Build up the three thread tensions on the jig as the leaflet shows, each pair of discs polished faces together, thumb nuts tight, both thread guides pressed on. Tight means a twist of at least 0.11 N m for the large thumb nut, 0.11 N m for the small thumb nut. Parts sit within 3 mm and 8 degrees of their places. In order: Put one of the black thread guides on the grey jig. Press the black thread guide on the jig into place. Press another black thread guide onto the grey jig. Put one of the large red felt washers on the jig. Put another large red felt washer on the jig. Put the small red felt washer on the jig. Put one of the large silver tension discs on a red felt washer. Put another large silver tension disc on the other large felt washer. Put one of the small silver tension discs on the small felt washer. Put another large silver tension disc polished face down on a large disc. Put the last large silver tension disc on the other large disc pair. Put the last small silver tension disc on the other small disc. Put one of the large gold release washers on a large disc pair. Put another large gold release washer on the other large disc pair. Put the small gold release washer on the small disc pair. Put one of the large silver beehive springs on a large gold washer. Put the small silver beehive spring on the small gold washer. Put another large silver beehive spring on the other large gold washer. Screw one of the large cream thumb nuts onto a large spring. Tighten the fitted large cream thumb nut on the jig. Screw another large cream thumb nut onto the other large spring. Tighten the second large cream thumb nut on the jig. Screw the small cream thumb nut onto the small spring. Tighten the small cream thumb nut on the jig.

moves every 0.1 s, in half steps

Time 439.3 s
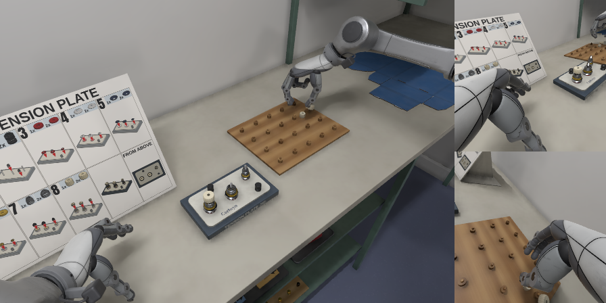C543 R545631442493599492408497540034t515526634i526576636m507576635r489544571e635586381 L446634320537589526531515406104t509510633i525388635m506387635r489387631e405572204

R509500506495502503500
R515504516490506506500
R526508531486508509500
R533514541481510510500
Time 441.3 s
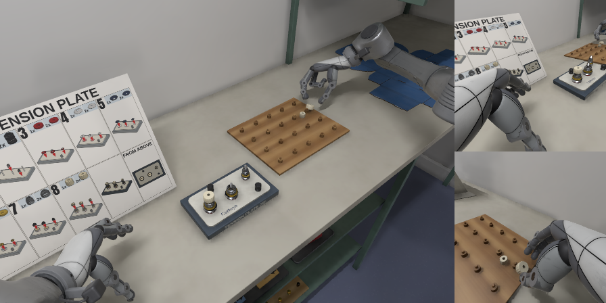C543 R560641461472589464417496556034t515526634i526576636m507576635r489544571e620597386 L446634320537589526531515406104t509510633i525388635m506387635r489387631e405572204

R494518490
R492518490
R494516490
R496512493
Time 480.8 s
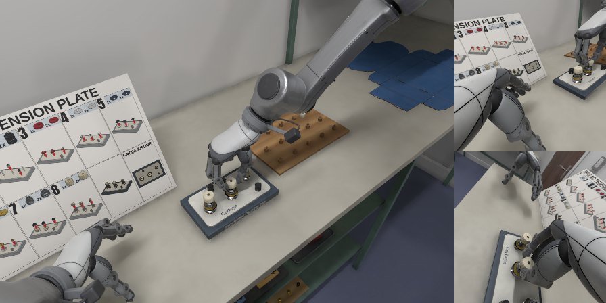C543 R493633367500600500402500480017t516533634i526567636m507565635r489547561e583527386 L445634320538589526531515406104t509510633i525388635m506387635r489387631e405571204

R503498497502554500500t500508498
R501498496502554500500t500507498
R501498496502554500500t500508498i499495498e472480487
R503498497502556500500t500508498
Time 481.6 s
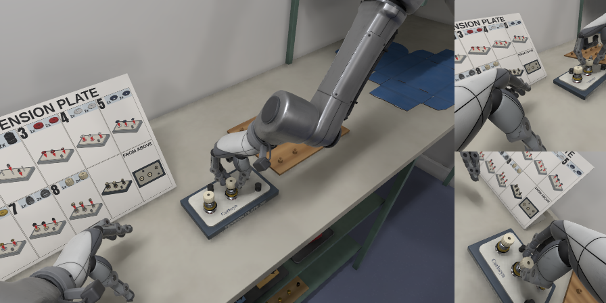C543 R494633367500600500417500556017t516533634i526567635m507566635r489547561e575523383 L445634320537589526531515406104t509510633i525388635m506387635r489387631e405571204

R501498494502554500500t500508498e471532512
R501498494502556500500t500507498e467536511
R501498496502556499500t500507498
R501498496500554498500t500507498
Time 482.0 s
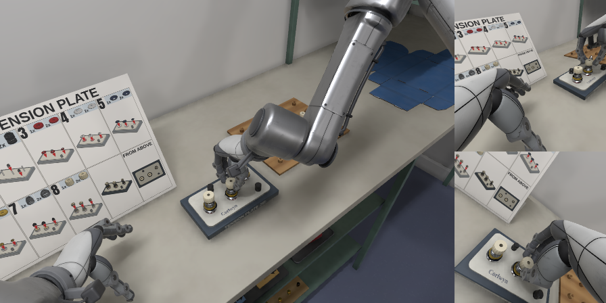C543 R494633367500600500441500581017t516533634i526567635m507566635r489547561e569529385 L445634320537589526531515406104t509510633i525388635m506387635r489387631e405571204

R501498496502554500500t500507498e448514494
R501498496502556500500t500507498e453524499
R501498496500556498500t500507498
R501498496500554498500t500507498
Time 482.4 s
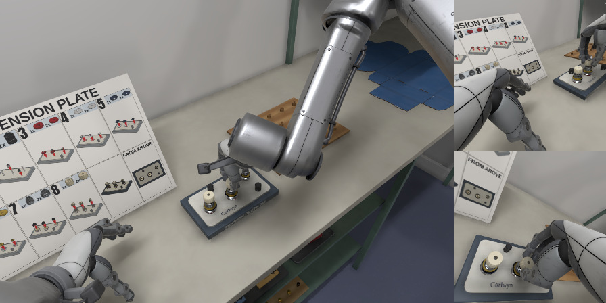C543 R494633367501600500482500598017t516533634i526567635m507566635r489547561e560531384 L445634320537589526531515406104t509510633i525388635m506387635r489387631e405571204

R501498496500554498500t500507498
R500498498500554500500t500507498i499494498
R500498498500546500500t500507498
R500498498500536498500t500507498e465498483
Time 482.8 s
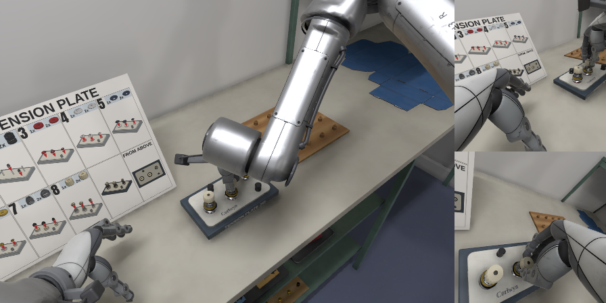C543 R494633367501600500517500599017t516533634i526567635m507565635r489547561e552532381 L445634320537589526531515406104t509510633i525388635m506387635r489387631e405571204

R500496498500520498500t500507499
Rt500508498
Rt500508499
Rt500507498i498494499
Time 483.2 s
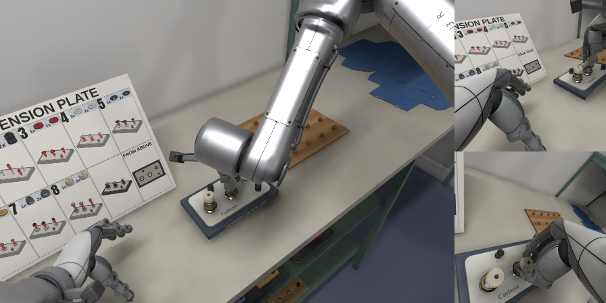C543 R494633367501600500523500597017t516533634i526567635m507566635r489547561e549531379 L445634320538589526531515406104t509510633i525388635m506387635r489387631e405571204

Rt500507498i498495499
R500498498t500503499i499498499m500499500
Rt500499500i501500499m500500499
Rm500501500
Rt500499500i501500500
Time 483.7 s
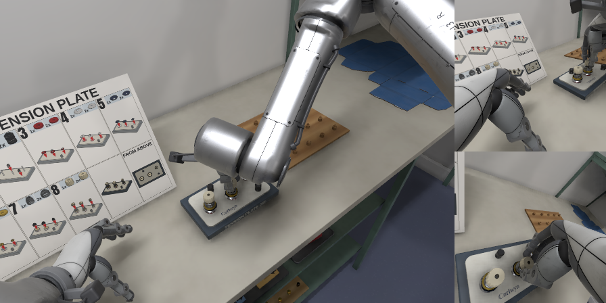C543 R494633367501600500523500597019t516532634i526568635m507567635r489547561e549531379 L445634320537589526531515406104t509510633i525388635m506387635r489387631e405571204

Rt500499500i500501500m500501500
Rt500498500i500502500m500502500
Rt499494500i499506500m500507500r500499502
Rt499494500i499506500m500510499r500498505
Rm500508500r500497507
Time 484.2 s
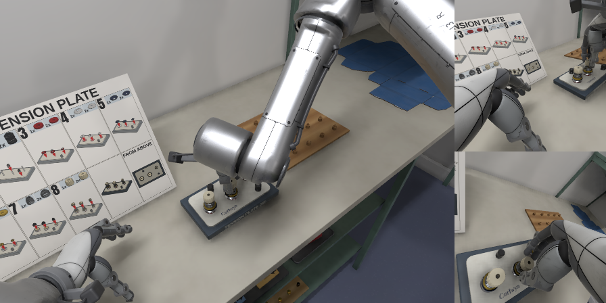C543 R494633367501600500523500597033t515526634i526575635m507575635r489545564e549531379 L445634320538589526531515406104t509510633i525388635m506387635r489387631e405571204

Rm500503500r500498507
Rr500499505
Rm500499500r500500503
R504500501500488500500i500501500r500500502
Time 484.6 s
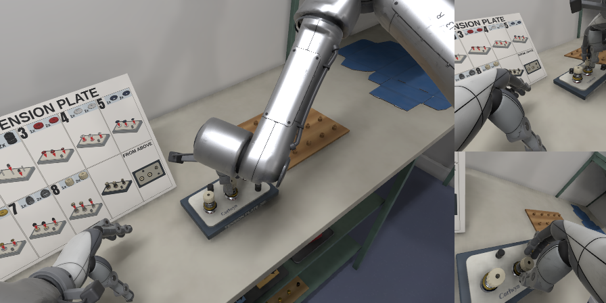C543 R494633367501600500522500598035t514525634i526575635m507577635r489544570e549531379 L445634320538589526531515406104t509510633i525388635m506387635r489387631e405571204

R504500501500468500500
R504500501500444502500
R502498499500424502500e561506527
R504498499500412502500
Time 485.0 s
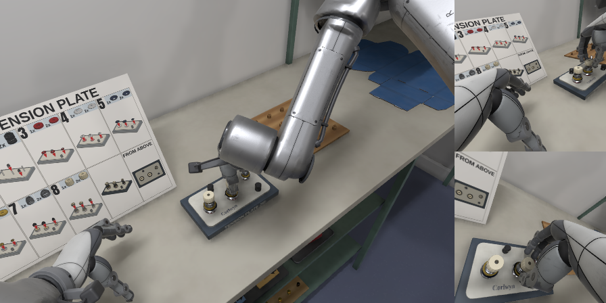C543 R494633367502600500487500599035t514525634i526576635m507576635r489544571e557532383 L445634320538589526531515406104t509510633i525388635m506387635r489387631e405571204

R504498499500408502500e588510529
R504500499500410502500
R502498499500410502500
R504500499500410502500e591510513
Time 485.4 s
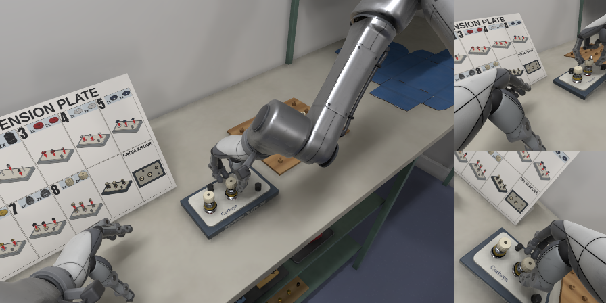C543 R493633367502600502424500565035t514525634i526576635m507576635r489544571e574534388 L445634320538589526531515406104t509510633i525388635m506387635r489387631e405571204

R504498501498410501500
R504498501498410501500
R502498500498408501500e536484494
R502498500498410501500
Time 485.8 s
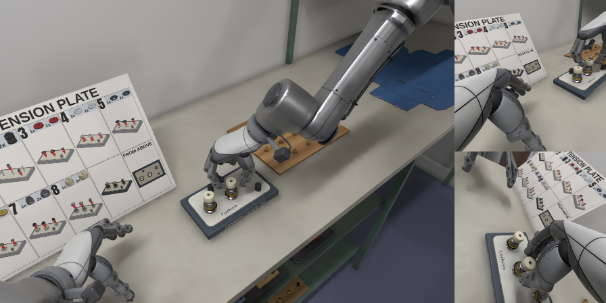C543 R494634367501600502400501506035t514525634i526576635m507576635r489544571e587532388 L446634320537589526531515406104t509510633i525388635m506387635r489387631e405571204

R500496500498410501500
R500496500498410501500
R500496500498410501500e428466481
R500496500498410500500e431492490
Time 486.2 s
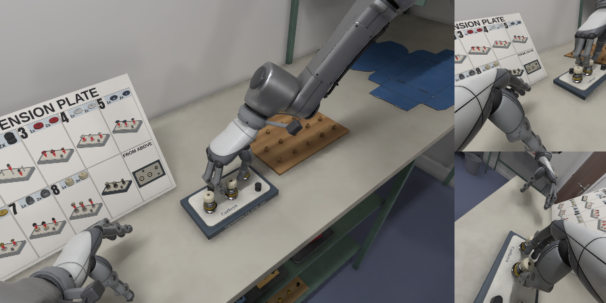C543 R493633366498600501416499445035t514525634i526576635m507576635r489544571e579524384 L445634320537589526531515406104t509510633i525388635m506387635r489387631e405571204

R502498499499410498500e440522502
R504502499499410498500e450546513
R504500501499410498500e454560520
R502500500500410498500e454572520
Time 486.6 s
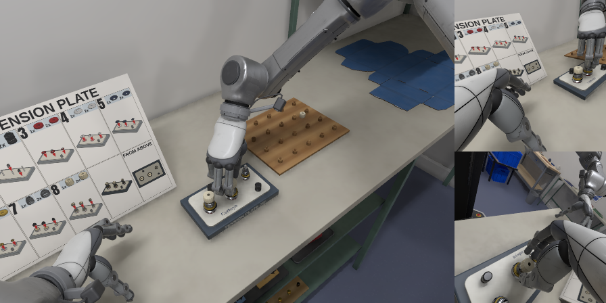C543 R494633366498600500466500406035t514525634i526576635m507576635r489544571e569531386 L445634320537589526531515406104t509510633i525388635m506387635r489387631e405571204

R502500500500410498500e449572515
R500500500500410498500
R498498500500410498500
R499498498500410498500
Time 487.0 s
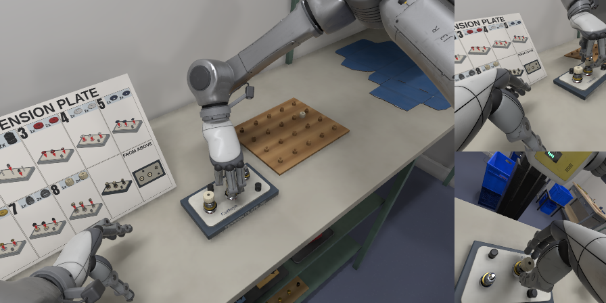C543 R494634367498600500529500404035t514525634i526576635m507576635r489544571e558540386 L445634320537589526531515406104t509510633i525388635m506387635r489387631e405571204

R501496496500410498500
R502496499501424496500
R502498499501444496500
R502498499500468498500
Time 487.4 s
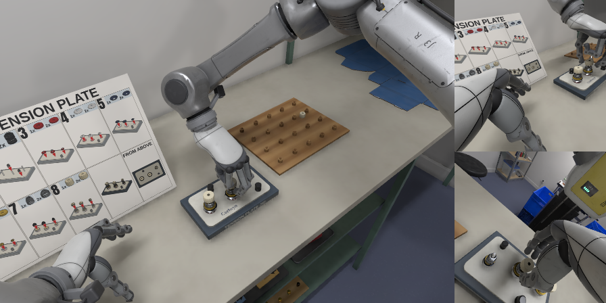C543 R494633366499600499569500427035t514525634i526576635m507576635r489544571e547541382 L445634320538589526531515406104t509510633i525388635m506387635r489387631e405571204

R500498498502486500500
hold
R502498499500500500500
hold
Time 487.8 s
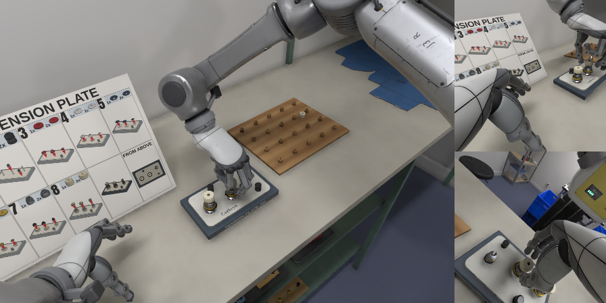C543 R494633366499600499573500431035t514525634i526576635m507576635r489544571e545541382 L445634320538589526531515406104t509510633i525388635m506387635r489387631e405571204

Rt501504500i500497500m500496500
Rt501505500i500496500m500495500
Rm500495500
Rt501504500i500496500m500495500
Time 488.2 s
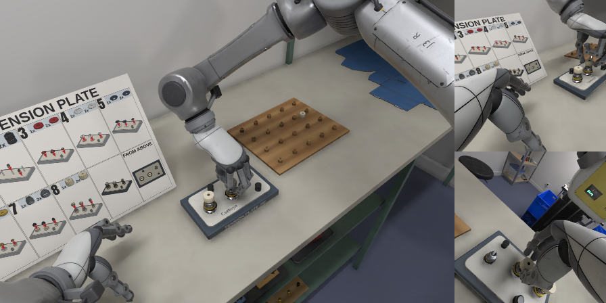C543 R494633366499600499573500431026t515530634i526573635m507571635r489544571e545541382 L445634320538589526531515406104t509510633i525388635m506387635r489387631e405571204

Rt501503500i500496500m500495500
Rt501504500i500496500m500495500
Rt500499500i500496500m500495500
Rt500498500i500496500m500499500
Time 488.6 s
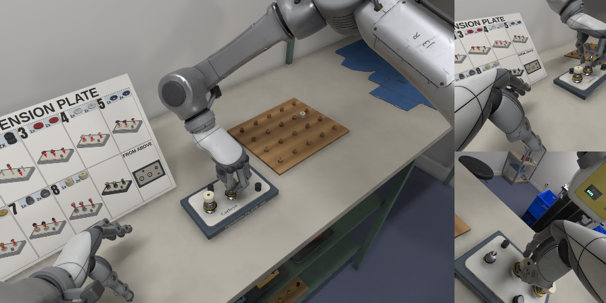C543 R494633366499600499573500431021t515530634i526568635m507567636r489544571e545541382 L445634320538589526531515406104t509510633i525388635m506387635r489387631e405571204

Ri500496501
Ri500496500
R502500500500508500500i500495500
R502500500500522500500t500504499i499498499m500498499
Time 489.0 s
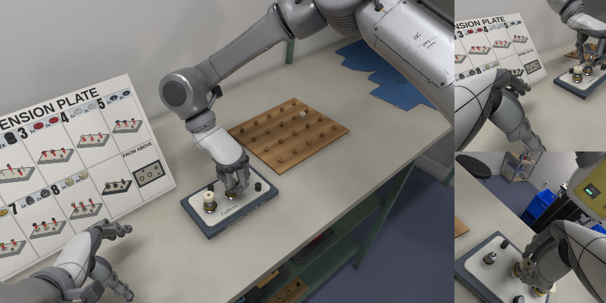C543 R494633366499600499570500429021t515529634i527565636m507567636r489544571e546541382 L445634320538589526531515406104t509510633i525388635m506387635r489387631e405571204

R502500500500536500500t501507499i499497499m500497499r500500498e517504508
R502498500500546500500r500500497
R500498500500554500500t500506499m500497499r500500497
R502500499500556502500t500505499i499496499m500496499r500500497
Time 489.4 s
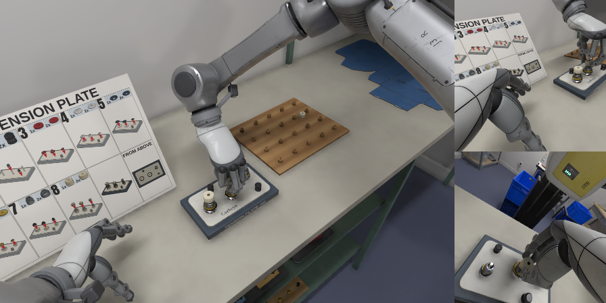C543 R494633366500600500542500409018t515532634i526565636m507567635r489544568e551541384 L445634320538589526531515406104t509510633i525388635m506387635r489387631e405571204

R502500499500556502500t500504499r500500497
R502500500500554502500t500504499r500500497
R502500500500554502500t500505499r500501497
R502500500500556502500t500506499e542496512
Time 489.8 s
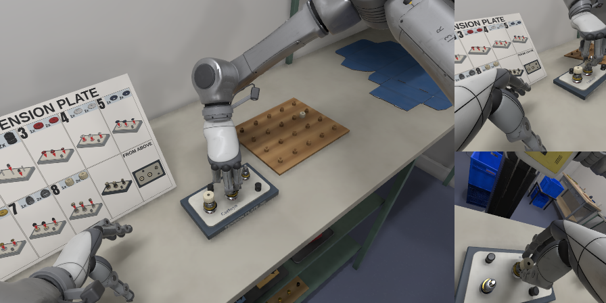C543 R494633366499600500504500400018t515531634i526565636m507566635r489544564e561541387 L445634320538589526531515406104t509510633i525388635m506387635r489387631e405571204

R502500500500556502500t500507498r500501498
R502498500500556502500t500508498i499495498m499496498r500501498
R502498499500556502500t500506498r500501498
R502498499500554502500t500506498
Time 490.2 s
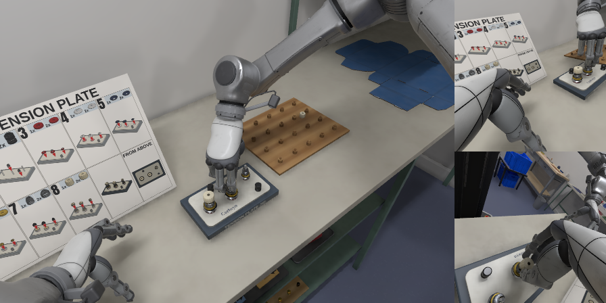C543 R494633366499600500464500407017t515531634i526564635m506565635r489546562e571538389 L445634320538589526531515406104t509510633i525388635m506387635r489387631e405571204

R502498499500554502500t500507499r500501499
R502498499500554502500t500508499r500501499
R504498499500554500500t500508498i499496499
R504498499500556500500t500508498r500500499
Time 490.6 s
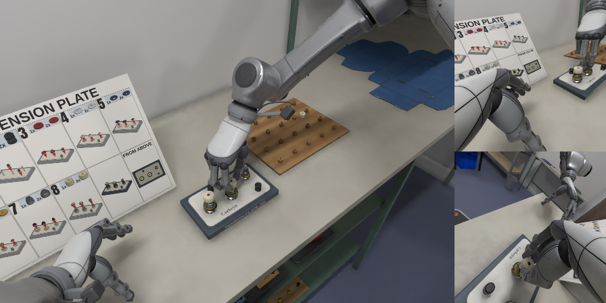C543 R493633366500600501431500428017t515532634i526565635m506565635r489547561e579536389 L445634320538589526531515406104t509510633i525388635m506387635r489387631e405571204

R502500499500556502500t500507498
R502498499500554502500t499507498
R505498497500554500500t499507498
R505500497502554500500t499507498
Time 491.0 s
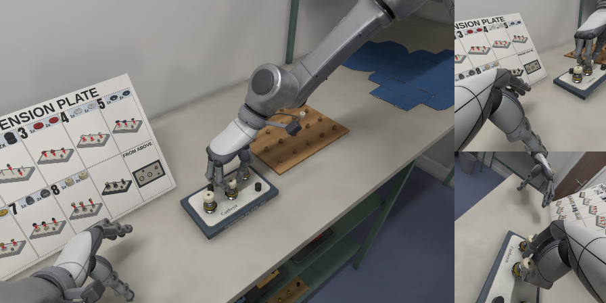C543 R493633367500600500408500461017t516532634i526565636m506566635r489546560e583531388 L445634320538589526531515406104t509510633i525388635m506387635r489387631e405571204

R505498497502554500500t499507498
R503498497500554500500t499507498
R501498496500554500500t499506499
R500498498502554500500t499506499
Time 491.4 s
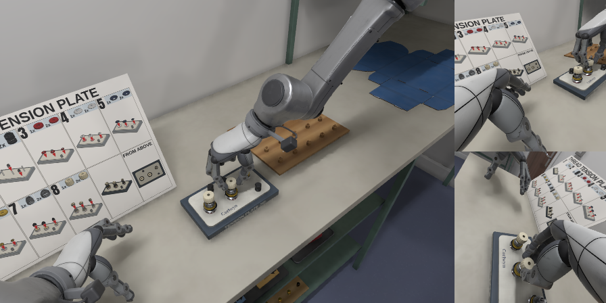C543 R493633367500600500400500499017t515532634i526565636m506566635r489546560e581524384 L445634320538589526531515406104t509510633i525388635m506387635r489387631e405571204

R501498496502556500500t499507499e468478486
R503498497502556500500t499507498
R503498497500554498500t499508498m501497499e471494493
R503498497502554499500t498507498e473506500
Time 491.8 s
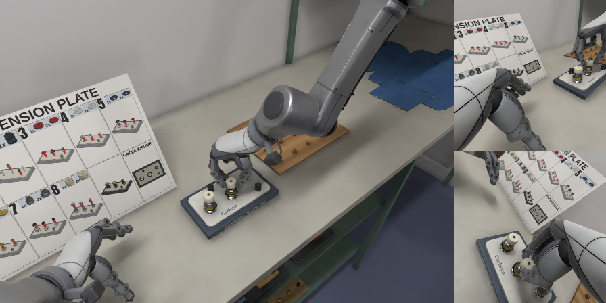C543 R493633367500600500408500538017t516532634i526565636m507566635r489546560e576521382 L445634320538589526531515406104t509510633i525388635m506387635r489387631e405571204

R503500497502554500500t498507498e476518507
R503500497502554500500t498507498e475526509
R503498497500554498500t498506498e471530510
R501500496500554498500t498506498e469534511
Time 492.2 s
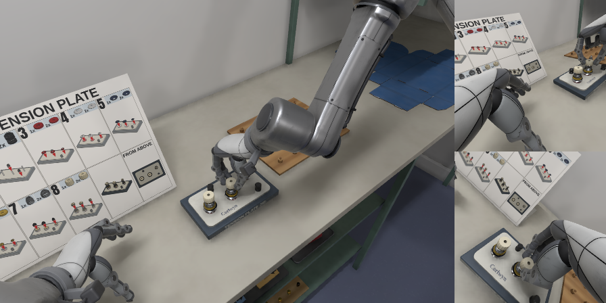C543 R494633367500600500430500571017t516532634i526565636m507566635r489546560e572525384 L445634320537589526531515406104t509510633i525388635m506387635r489387631e405572204

R501500496500554500500t498506498i498494498e463534510
R503498497502554500500t498506498
R503498497502554499500t498506499
R501500496500556498500t498506499i499495499e450520494
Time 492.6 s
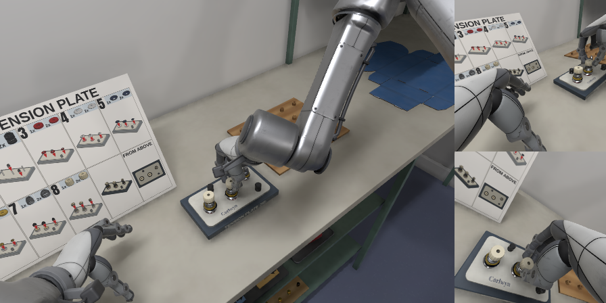C543 R494633367500600501463499593017t516532634i526565636m507566635r489546560e564529384 L445634320538589526531515406104t509510633i525388635m506387635r489387631e405571204

R503498497500556500500t498506499
R503498497500554500500t498507498i499495498
R501500496500554498500t498506498
R501500496500554498500t498506498
